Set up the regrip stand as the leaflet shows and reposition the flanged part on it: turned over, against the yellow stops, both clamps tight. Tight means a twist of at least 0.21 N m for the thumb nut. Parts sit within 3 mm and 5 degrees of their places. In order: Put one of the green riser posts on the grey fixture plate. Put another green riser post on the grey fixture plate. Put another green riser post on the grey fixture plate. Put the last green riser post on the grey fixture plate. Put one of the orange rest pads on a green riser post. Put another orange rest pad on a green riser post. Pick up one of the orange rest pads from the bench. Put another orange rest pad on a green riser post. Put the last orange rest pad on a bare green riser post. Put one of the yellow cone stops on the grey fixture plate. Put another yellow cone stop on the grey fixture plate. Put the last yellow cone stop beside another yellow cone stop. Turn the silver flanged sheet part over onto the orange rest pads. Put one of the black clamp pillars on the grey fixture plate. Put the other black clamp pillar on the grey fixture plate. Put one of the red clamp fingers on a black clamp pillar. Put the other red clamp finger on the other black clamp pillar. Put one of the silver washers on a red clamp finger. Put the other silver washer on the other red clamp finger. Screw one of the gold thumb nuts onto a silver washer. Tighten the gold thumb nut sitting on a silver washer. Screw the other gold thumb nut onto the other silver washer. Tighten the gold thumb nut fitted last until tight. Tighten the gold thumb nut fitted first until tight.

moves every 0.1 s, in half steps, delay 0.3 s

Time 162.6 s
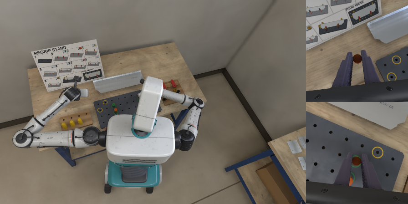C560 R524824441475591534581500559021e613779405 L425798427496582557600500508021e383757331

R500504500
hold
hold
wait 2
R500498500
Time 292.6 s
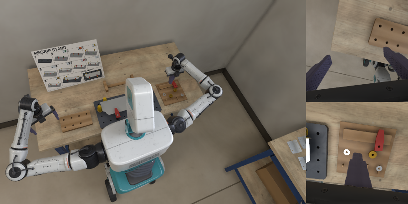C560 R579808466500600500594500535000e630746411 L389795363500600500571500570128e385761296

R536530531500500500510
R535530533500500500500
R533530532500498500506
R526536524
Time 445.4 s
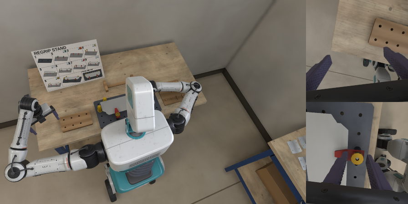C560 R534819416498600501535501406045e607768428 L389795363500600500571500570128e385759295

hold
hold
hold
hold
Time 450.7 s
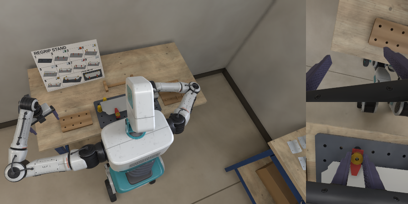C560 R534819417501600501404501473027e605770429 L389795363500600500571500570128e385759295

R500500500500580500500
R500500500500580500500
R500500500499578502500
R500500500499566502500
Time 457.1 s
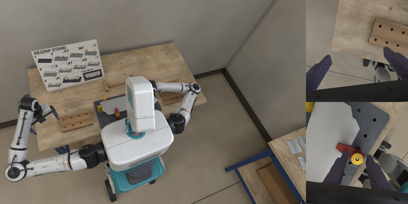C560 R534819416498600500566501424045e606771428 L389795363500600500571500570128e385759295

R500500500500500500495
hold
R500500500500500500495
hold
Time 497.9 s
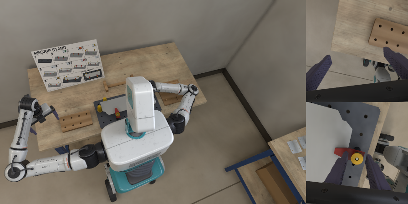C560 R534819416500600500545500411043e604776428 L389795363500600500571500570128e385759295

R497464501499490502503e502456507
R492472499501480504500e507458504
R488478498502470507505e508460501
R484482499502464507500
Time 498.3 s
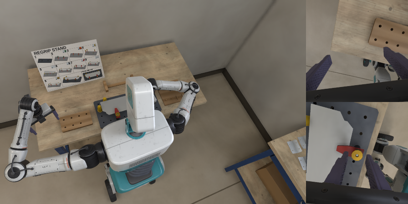C560 R534812416499600500546501411043e604769429 L389795363500600500571500570128e385759295

R481488500502462507500
R477492501502464507500
R475492500502464507504
R477494499504464508500
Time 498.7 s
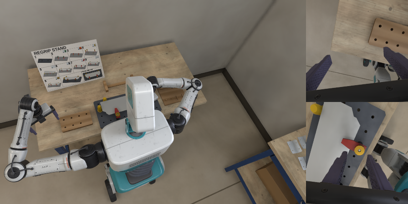C560 R531807416495600501563504422048e605761430 L389795363500600500571500570128e385758295

R479496499504464508500
R481498500502464507500
R481498500502464507504
R482498498501464509500
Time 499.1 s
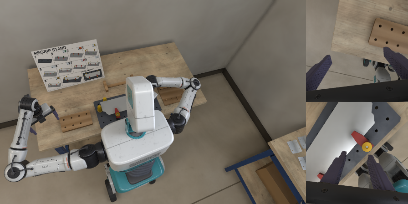C560 R526805416490599501582509443052e603762431 L389795363500600500571500570128e385758295

R482498498502464507500
R482498498502464507500e497498501
R477498499504464508505
R479498499504466508500
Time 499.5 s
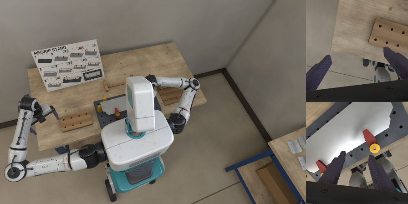C560 R522805416484599499594515468056e602763431 L389795363500600500571500570128e385758295

R480498497502464507500
R480500495502464507500
R479500495501464509503
R479500495502466511500
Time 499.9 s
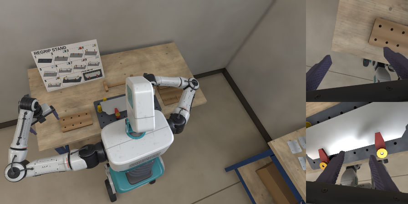C560 R518804415480598496598520495061e601764432 L389795363500600500571500570128e385759295

R480502497504468514500
R478502497506472519500
R476500496506476525500
R475498494506476527500
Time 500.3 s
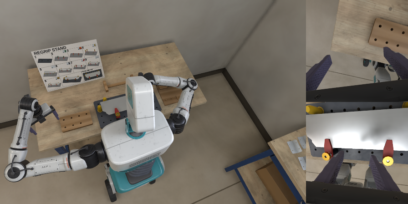C560 R513804414475596491594527521064e599766432 L389795363500600500571500570128e385759295

R475498494505476529500
R475500494505476529500
R477500492506476527500
R477500492506478527500
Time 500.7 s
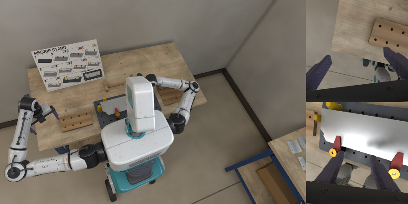C560 R508804414461591489582540541064e604769429 L389795363500600500571500570128e385759295

R475500492505478529500
R473502491505476529500
R475502492506476527500
R477500492506478525500
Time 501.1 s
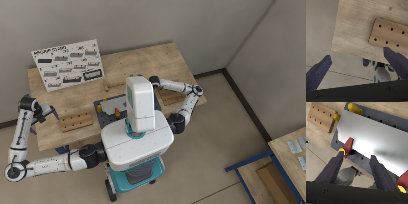C560 R503804412445582484563553556064e611773424 L389795363500600500571500570128e385759295

R481500494505482523500
R485500495502486518500
R491498495502490511500
R494498498
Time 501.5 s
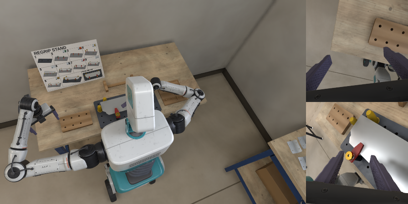C560 R498805410434571477543561567064e615778420 L389795363500600500571500570128e385759295

R498500499
R500502500500500500500
hold
hold
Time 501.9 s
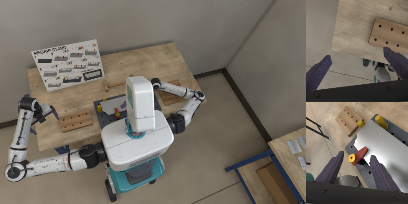C560 R495805409428564472529563572064e616780419 L389795363500600500571500570128e385759295

R501500498497506495500
R499500497498514489503
R496500499498520482500
R498502499497526478496
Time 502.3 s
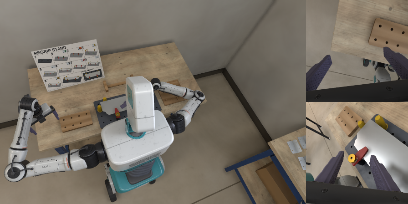C560 R495805409428564472529563572064e616780419 L389795363500600500571500570128e385759295

R498502499496528475500
R498502499496528475491
R500502500495528477500
R501502498495528477500
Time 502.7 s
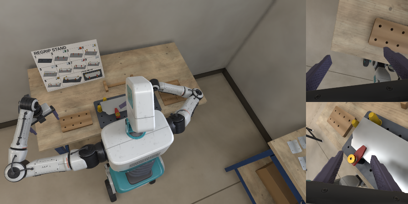C560 R495805409433572481546560565067e612778423 L389795363500600500571500570128e385759295

R501502498494528475500
R499502497494528475497e437474529
R499500496496528475507
R501500496496528475500
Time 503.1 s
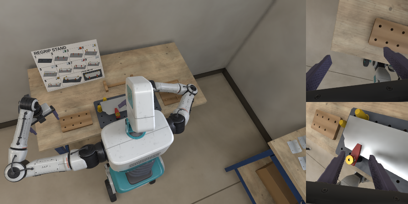C560 R495805409444582491569552551058e601776429 L389795363500600500571500570128e385759295

R501500496495528477500
R501500496495528477496
R502500494496528475500
R502502494496528475495
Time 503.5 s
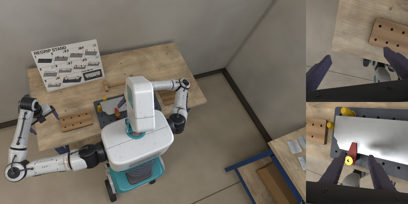C560 R495806408460591498586539532055e587770435 L389795363500600500571500570128e385759295

R500500494496528475505e449458508
R502500494495528477490e454448504
R502498494495528477500e459444503
R500500494495528477500e458454499
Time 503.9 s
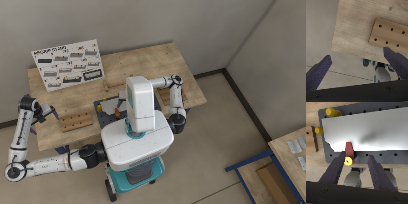C560 R495806407477597501597523511055e574766437 L389795363500600500571500570128e385759295

R498500493497530484500e470458496
R497500495499532491503e484462497
R496500492497534495500
R494500494498536499500
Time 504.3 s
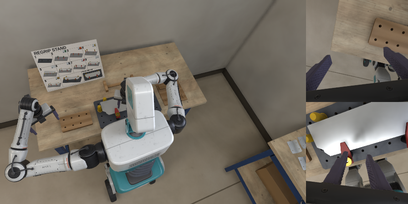C560 R495806406495600501599505489045e564755438 L389795363500600500571500570128e385759295

R494502494499538502500
R494502494500538500500
R496502494500536500500
R496502494500536500500
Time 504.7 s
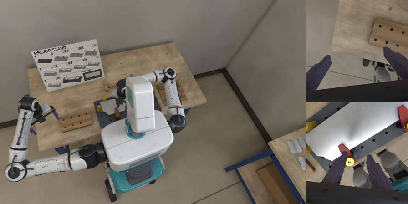C560 R494806404500600500593500463048e561749437 L389795363500600500571500570128e385759295

R495502496500538500500
R493502496500538500500
R493502496500536500500
R494504494500536500500
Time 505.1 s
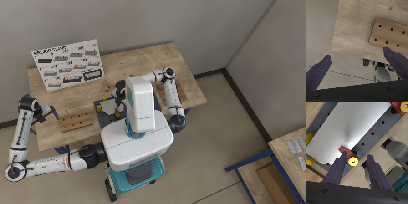C560 R493806403500600500579500439048e559749437 L389795363500600500571500570128e385759295

R494504494500536500500
R494502494501536503500
R496502494499538502500
R496504494500538500500
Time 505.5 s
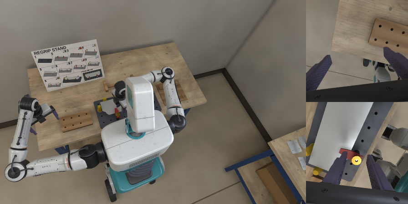C560 R492807402500600500559500419048e558748437 L389795363500600500571500570128e385759295

R492506493500536500500
R490508492500536500500
R492508493500536500500
R494508494500536500500e492492497
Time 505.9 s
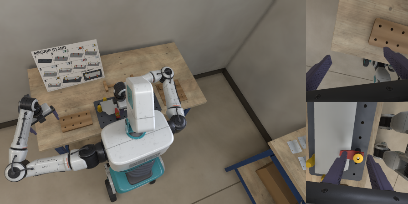C560 R491807401499600500536500407048e557748436 L389795363500600500571500570128e385759295

R494510494500538500500
R494510494500538500500
R495512496500536500500
R497514497500534500500
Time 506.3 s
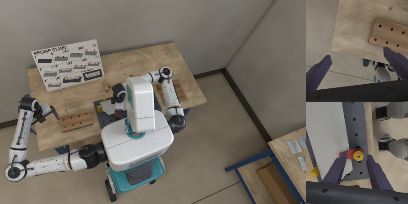C560 R488809400500600500506501400048e554747436 L389795363500600500571500570128e385759295

R498518499500524500500
R500522500500514500500
R498526499
R498528499
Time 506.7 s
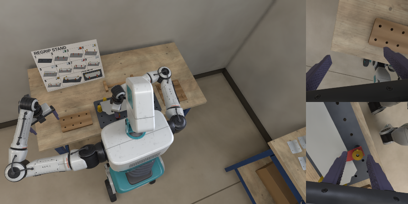C560 R487812399500600501478501402048e553747436 L389795363500600500571500570128e385759295

R498518499
R500506500
hold
hold
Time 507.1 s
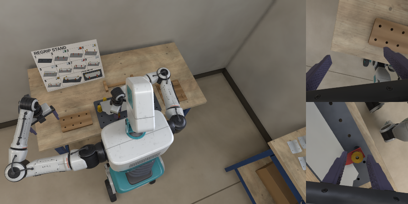C560 R487817399500600501472501404048e552750436 L389795363500600500571500570128e385759295

R500500500500492500488
R502502501500486500460
R503502499500490500460
R500500500500496500460
hold
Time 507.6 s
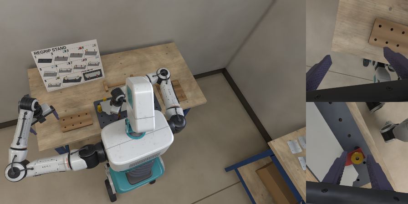C560 R487818399500600501474501403048e552751436 L389795363500600500571500570128e385759295

hold
R500500500500500500460
hold
hold
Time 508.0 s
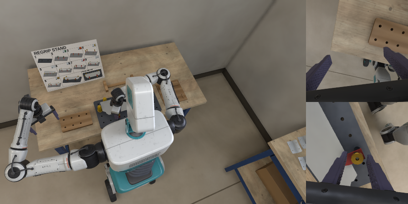C560 R487818399500600501479501402041e552751436 L389795363500600500571500570128e385759295

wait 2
R502500501500492500500
R502500501500480500500
R502500501500470500500
R499500502500464500500
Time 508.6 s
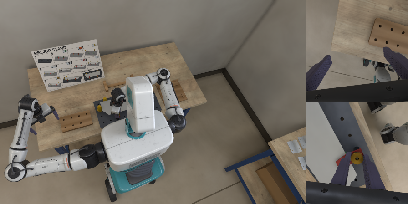C560 R487818398500600500479500402029e552751436 L389795363500600500571500570128e385759295

R499500502500458500500
R499500502500454500500
R499500502500448500500
R500500500500438500500
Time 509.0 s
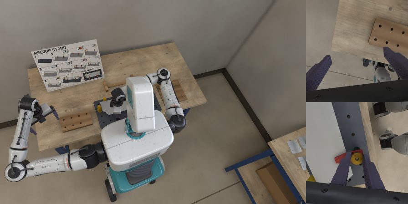C560 R487818398500600500503500400028e553751436 L389795363500600500571500570128e385759295

R500500500502422501500
R499500502500412500500
R499500502500404500500
R499500502500400500500
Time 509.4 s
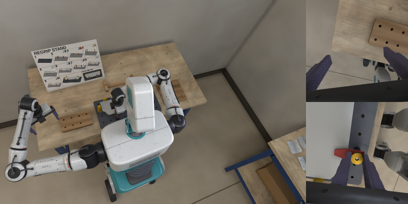C560 R487818398500600500544500410027e553752436 L389795363500600500571500570128e385759295

R499500502500398500500
R499500502499400502500
R499500502499412502500
R499500502500428500500
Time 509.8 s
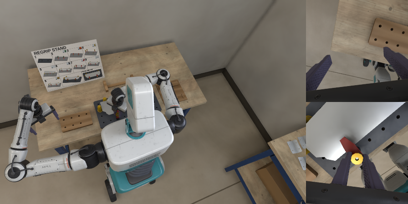C560 R487818398500600500593500463027e552753436 L389795363500600500571500570128e385759295

R499500502502446501500
R499500502502462501500
R499500502500480500500
hold
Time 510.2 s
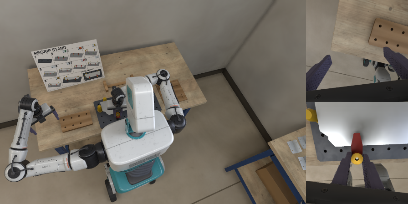C560 R487818398500600499597500523027e552754436 L389795363500600500571500570128e385759295

hold
R499500502500500500514
R499500502500500500513
hold
hold
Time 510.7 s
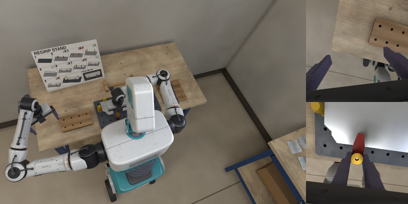C560 R487818398500600499593500536027e552754436 L389795363500600500571500570128e385759295

hold
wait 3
R497502508502500501500
R493506515
R492510518
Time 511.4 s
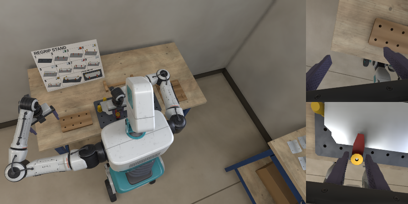C560 R487818398500600499593500536040e552754436 L389795363500600500571500570128e385759295

R494512519
R496512513
R497510508
hold
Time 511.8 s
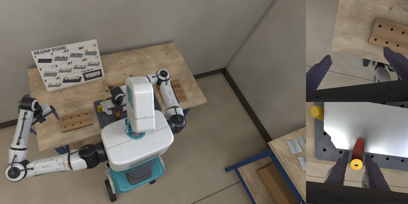C560 R486820401500600500593500536040e553754436 L389795363500600500571500570128e385759295

hold
hold
R500500500500500500460
hold
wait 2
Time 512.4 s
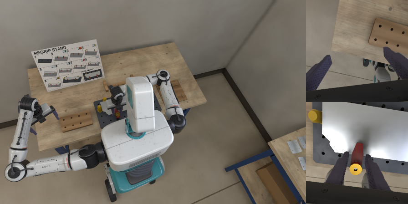C560 R486821403500600500593500536040e553755436 L389795363500600500571500570128e385759295

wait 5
R498500499
hold
R498500499499500502500
R500502500
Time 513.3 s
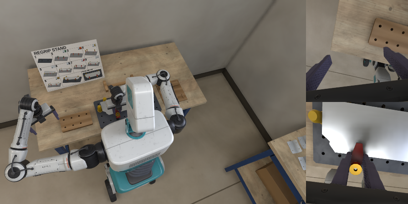C560 R486821403500600500593500536027e553755436 L389795363500600500571500570128e385759295

hold
R500504500
R500506500
hold
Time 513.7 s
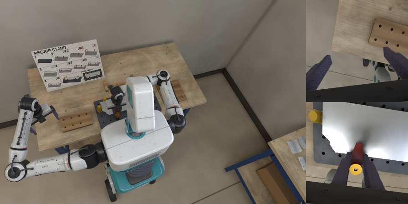C560 R485821403499600500593501536027e553756436 L389795363500600500571500570128e385759295

R500500500
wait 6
R500504500
R500506500
R500508500
hold
hold
hold
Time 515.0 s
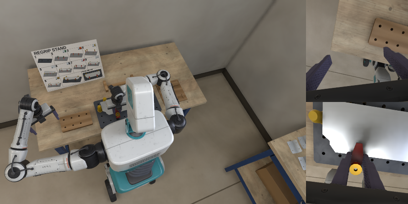C560 R485821403499600500593501536027e553756436 L389795363500600500571500570128e385759295

R501508503
R502506501
R503506499
hold
R501508498
hold
R499506497
R498506499
R498508499
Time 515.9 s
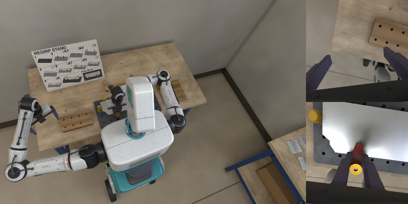C560 R485821403499600500593501536027e553756436 L389795363500600500571500570128e385759295

R497508501
R497506501
R499506504
R501506504
hold
